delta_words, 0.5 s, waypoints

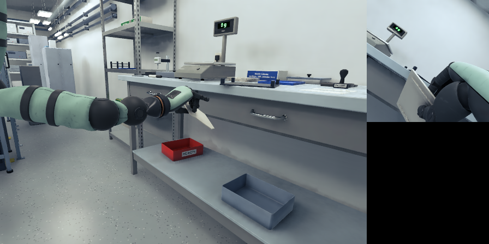R 34 128 685, 59 56 58, 43 -83 36, 0, tips 18 37 123, 21 52 123, 5 44 123, -10 36 104, -36 85 110. Base. Camera 715, 1 25 97, 100 -2 0

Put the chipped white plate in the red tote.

R left 76 down 130 away 23 tipnear 10 cw 11 tipleft 10t501524489i499487493m500492494r500497497l500500500 B500500500
